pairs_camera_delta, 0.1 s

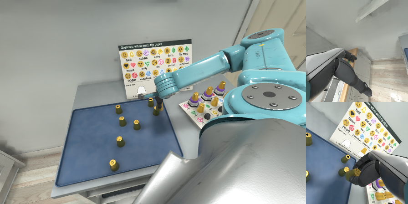R 30 7 656, 0 69 72, 2 -72 69, 22, tips 15 26 124, 22 63 125, 4 63 125. L -507 -35 6, 0 70 72, 79 44 -43, 96, tips 15 12 123, 21 -106 124, 4 -106 125. Base. Head -52 46. Camera 1406, 0 -69 -72

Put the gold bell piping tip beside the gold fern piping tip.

R: position x=+51 y=-5 z=+3 rotation rx=+0.0 ry=+4.2 rz=+4.3 grip=-15 thumb thumb_x=+1 thumb_y=+12 thumb_z=-3 index index_x=-1 index_y=-8 index_z=-2 middle middle_x=-1 middle_y=-4 middle_z=-2 | L: position x=+0 y=+0 z=+0 | base forward=+0 left=+0 turn_left=+0.0
